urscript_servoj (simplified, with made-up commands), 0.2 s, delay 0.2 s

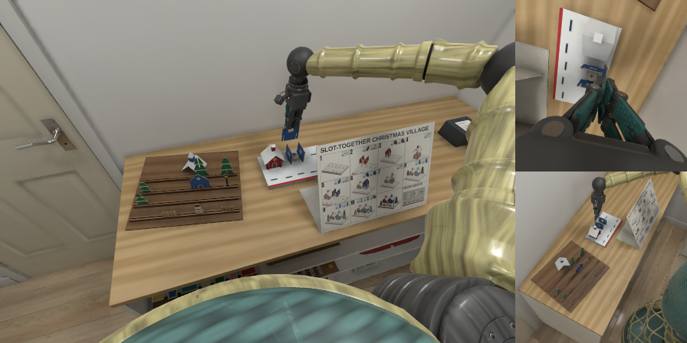R joints 112 62 57 99 98 76 -48, 741 -445 185, 1 0 -100, 99 -16 1, 2. Torso joints 745. Base. Head -24 49. Camera 122 -34 741, 61 -26 -75, -40 -92 0
servoj([1.9614, 1.0850, 0.9989, 1.7287, 1.7158, 1.3179, -0.8370])
rq_move(249)
set_torso([0.745])
set_base([0.000, 0.000, 0.0000])
set_head([-0.4108, 0.8472])

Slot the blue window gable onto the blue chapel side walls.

servoj([1.9288, 1.1087, 1.0070, 1.7156, 1.6909, 1.3112, -0.8839])
rq_move(255)
set_base([0.000, 0.000, -0.0003])
set_head([-0.4098, 0.8471])
